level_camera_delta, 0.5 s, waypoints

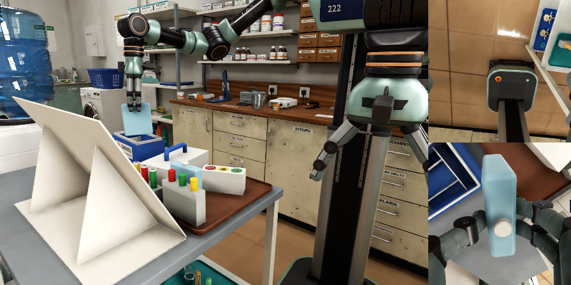R -246 130 854, -3 100 -8, 23 -7 -97, 20, tips 0 -18 145, 12 19 146, -12 19 146. L 221 163 354, 0 100 0, -80 0 60, 126, tips 0 75 145, 12 -74 147, -12 -74 147. Base. Camera 1201, 0 28 96, 100 0 0

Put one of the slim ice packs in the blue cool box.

R508497570497444497485t500521490i500483493m500483494 L500500501 B500500500
